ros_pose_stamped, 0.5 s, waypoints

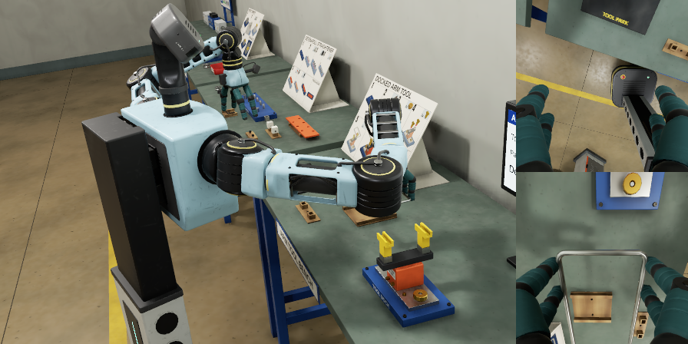R 461 -242 151, 2 1 -100, -95 30 -1, 89, tips 19 -52 131, 19 53 131, -19 52 132, -19 -53 132. L 380 327 280, 0 0 -100, 0 -100 0, 112, tips 19 66 131, 19 -66 131, -19 -66 131, -19 66 131. Base. Camera -408 -1186 807, 44 80 -40, 85 -52 -12
right_pose: {position: {x: 0.4607, y: -0.2416, z: 0.1512}, orientation: {x: -0.593, y: 0.805, z: -0.001, w: 0.010}}
right_gripper: {position: 0.0886}
right_thumb: {thumb_x: 0.0190, thumb_y: -0.0522, thumb_z: 0.1310}
right_index: {index_x: 0.0186, index_y: 0.0526, index_z: 0.1315}
right_middle: {middle_x: -0.0186, middle_y: 0.0523, middle_z: 0.1318}
right_ring: {ring_x: -0.0186, ring_y: -0.0529, ring_z: 0.1316}
left_pose: {position: {x: 0.3805, y: 0.3273, z: 0.2803}, orientation: {x: 1.000, y: 0.000, z: -0.001, w: 0.000}}
left_gripper: {position: 0.1117}
left_thumb: {thumb_x: 0.0186, thumb_y: 0.0661, thumb_z: 0.1310}
left_index: {index_x: 0.0186, index_y: -0.0661, index_z: 0.1310}
left_middle: {middle_x: -0.0186, middle_y: -0.0661, middle_z: 0.1310}
left_ring: {ring_x: -0.0186, ring_y: 0.0661, ring_z: 0.1310}
base: {forward: 0.0000, left: 0.0000, turn_left: 0.000}

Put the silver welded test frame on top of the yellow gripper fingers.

right_pose: {position: {x: 0.3691, y: -0.4131, z: 0.2173}, orientation: {x: -0.593, y: 0.805, z: 0.002, w: 0.002}}
right_gripper: {position: 0.0750}
right_thumb: {thumb_x: 0.0189, thumb_y: -0.0211, thumb_z: 0.1293}
right_index: {index_x: 0.0186, index_y: 0.0028, index_z: 0.1235}
right_middle: {middle_x: -0.0186, middle_y: 0.0047, middle_z: 0.1247}
right_ring: {ring_x: -0.0186, ring_y: -0.0056, ring_z: 0.1253}
left_pose: {position: {x: 0.3802, y: 0.3269, z: 0.2805}, orientation: {x: 1.000, y: 0.000, z: -0.001, w: 0.000}}
base: {forward: 0.0000, left: 0.0001, turn_left: 0.000}
